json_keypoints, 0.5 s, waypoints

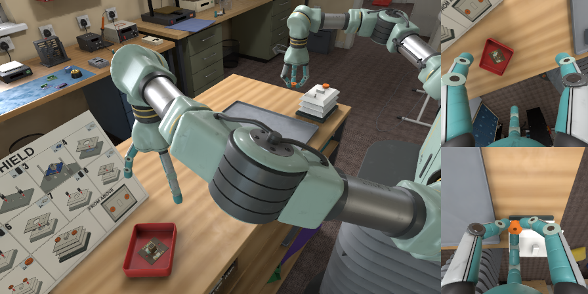R 555 -387 126, 0 0 -100, -60 -80 0, 20, tips 0 -17 146, 16 9 146, -15 9 146. L 579 328 221, 0 0 -100, 0 -100 0, 142, tips 0 82 147, 71 -41 147, -71 -41 147. Base. Camera 208 636 655, 45 -64 -62, -84 -54 -5
{"right": {"points": [554.5, -386.2, 245.6, 566.6, -371.0, 125.5, 542.7, -402.5, 125.6], "thumb": [0.0, -17.1, 146.0], "index": [16.2, 9.0, 146.1], "middle": [-15.5, 8.6, 145.9]}, "left": {"points": [578.8, 327.6, 340.7, 578.6, 246.7, 220.7, 578.6, 408.8, 220.8], "thumb": [0.0, 82.0, 146.6], "index": [71.1, -41.0, 146.5], "middle": [-71.1, -41.0, 146.5]}, "base": [0.0, 0.0, 0.000]}

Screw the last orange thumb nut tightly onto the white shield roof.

{"right": {"points": [494.9, -387.2, 255.3, 490.4, -375.7, 135.3, 499.2, -398.7, 135.3], "thumb": [0.0, -9.4, 142.4], "index": [5.8, 2.7, 140.8], "middle": [-6.2, 3.8, 141.5]}, "left": {"points": [578.6, 327.6, 340.9, 578.4, 246.5, 220.9, 578.4, 408.6, 220.9]}}
